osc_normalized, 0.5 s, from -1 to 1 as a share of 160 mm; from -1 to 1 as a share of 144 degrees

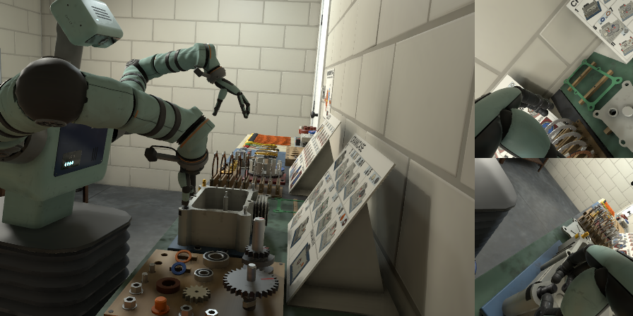R 401 -31 965, 1 -1 -100, -29 96 -1, 8, tips 15 24 91, 15 54 92, 5 36 62. L 354 422 1132, 0 0 -100, -99 -16 0, 81, tips 13 10 103, 18 -89 104, 3 -90 105. Camera 741 -872 1241, -26 95 -18, 96 28 6

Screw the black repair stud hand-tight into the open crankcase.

[-0.020, 0.006, 0.009, 0.001, 0.003, 0.254, 0.79, 0.000, 0.000, 0.000, 0.000, 0.000, 0.000, 0.000, 0.000, 0.000, -0.003, 0.010, -0.003, 0.000, 0.000, 0.000, -1.00, 0.000, 0.000, 0.000, 0.000, 0.000, 0.000, 0.000, 0.000, 0.000]
